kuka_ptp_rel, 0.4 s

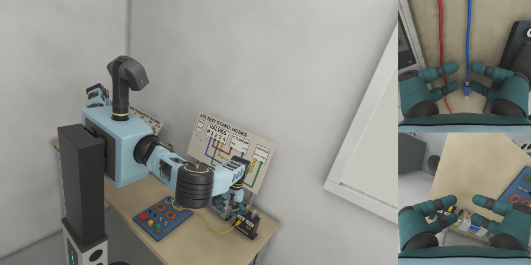R joints 58 122 -66 132 -81 76 72, 270 -448 221, 0 0 -100, -50 87 0, 22, tips 19 -19 109, 19 19 109, -19 19 109, -19 -19 109. L joints -61 115 4 87 117 -34 1, 365 516 0, 0 0 -100, -100 -5 0, 17, tips 19 16 109, 19 -17 109, -19 -17 109, -19 17 109. Torso joints 827. Base. Camera -400 -767 856, 72 57 -39, 66 -73 15

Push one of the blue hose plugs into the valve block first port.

R: PTP_REL {A1 -0.01, A2 -0.05, A3 0.04, A4 -0.01, A5 -0.01, A6 0.03, A7 0.04}
R: GRIP(22.2)
L: PTP_REL {A1 -0.76, A2 0.10, A3 0.64, A4 -0.34, A5 0.12, A6 0.03, A7 -0.05}
